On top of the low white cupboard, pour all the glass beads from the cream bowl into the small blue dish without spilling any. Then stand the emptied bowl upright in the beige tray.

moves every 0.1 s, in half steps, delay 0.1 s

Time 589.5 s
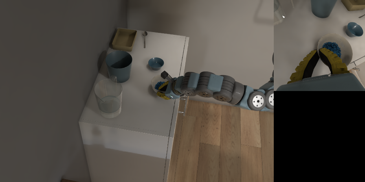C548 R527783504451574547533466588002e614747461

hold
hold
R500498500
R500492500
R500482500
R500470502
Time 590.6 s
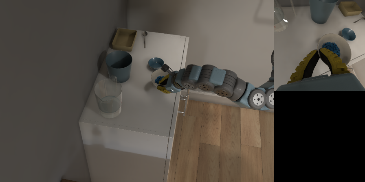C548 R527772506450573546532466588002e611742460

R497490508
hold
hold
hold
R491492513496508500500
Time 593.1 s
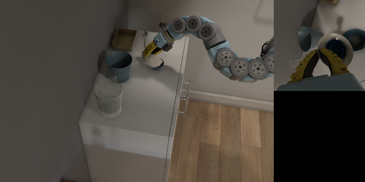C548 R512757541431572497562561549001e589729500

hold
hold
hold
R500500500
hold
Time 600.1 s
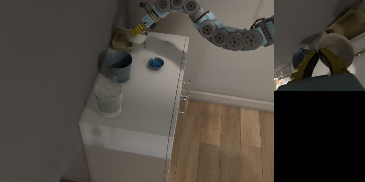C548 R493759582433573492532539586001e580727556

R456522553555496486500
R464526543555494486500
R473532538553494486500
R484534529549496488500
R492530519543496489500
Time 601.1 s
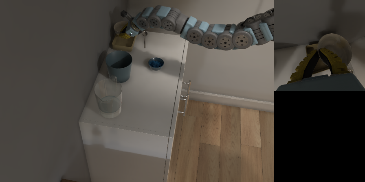C548 R481771597446574540524468592001e568728546

hold
R504514498502502500500
R506528498502504502500
R506534498
R502528502
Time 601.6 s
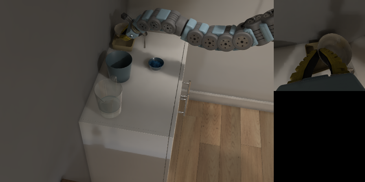C548 R482775596446573542526467591001e569731545

R500526500
R502524498
R502518498
R500510500
R500504502
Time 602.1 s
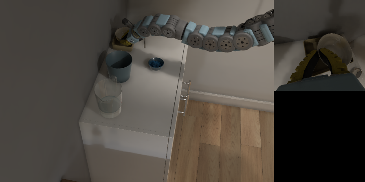C548 R482781596446573542526467591001e569733545

hold
hold
R500502502500500500514
R500502502500500500507
R502500502
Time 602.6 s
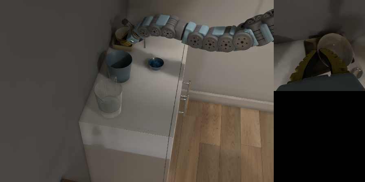C548 R482782597446573542526467591017e569733545

R502498500
R500486500
R500474496
R503466490
R505460486
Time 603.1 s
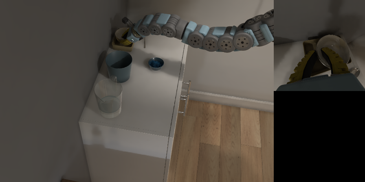C548 R483777596445573542526467591015e570732544

R509450485
R513452483
R509470489
R500492496
hold
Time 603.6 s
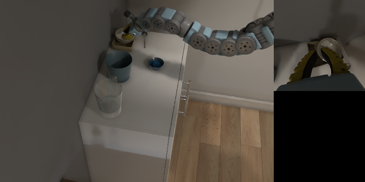C548 R485767593445573542526467591015e571731541

hold
R515466489500500500540
R528432478500500500540
R532422475500500500540
R528430478502502498537
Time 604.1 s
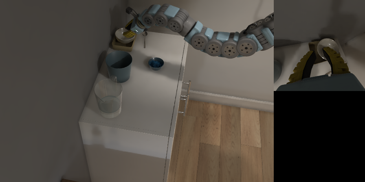C548 R489757590445572542526467591042e573729537

R517460485e500490494
R504490494
hold
hold
hold
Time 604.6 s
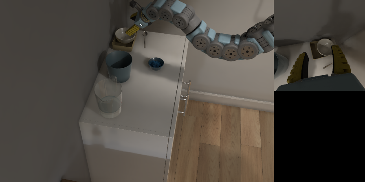C548 R492749587446573543526466590071e573728536

hold
hold
hold
hold
hold
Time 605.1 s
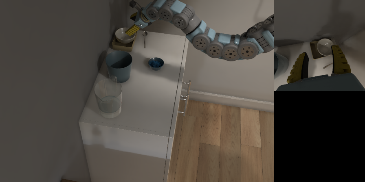C548 R492749587446573543526466590071e573728536

hold
hold
hold
hold
hold
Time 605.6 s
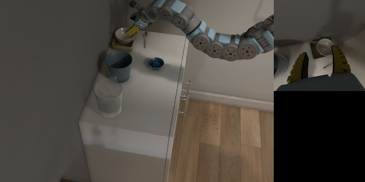C548 R492749587446573543526466590071e573728536

done
